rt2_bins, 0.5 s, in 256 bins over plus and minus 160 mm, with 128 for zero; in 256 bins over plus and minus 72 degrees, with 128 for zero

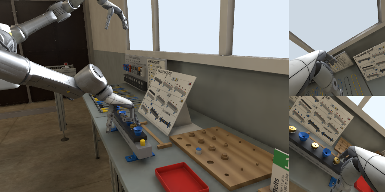R 431 -525 99, 0 0 -100, 98 -20 0, 75, tips 9 -10 133, 17 114 134, 7 47 80, -11 44 71. L 674 -29 506, 0 0 -100, -100 0 0, 104, tips 9 10 133, 25 -112 135, 6 -113 135, -11 -113 131. Camera 85 -1242 415, 51 82 -24, 84 -54 -5

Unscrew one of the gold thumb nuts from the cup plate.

0 130 133 128 128 128 128 75 128 128 128 128 127 128 128 128 128 128 128 128 128 128 128 128 128 128 0 128 128 128 128 128 128 128 128 128 128 128 128
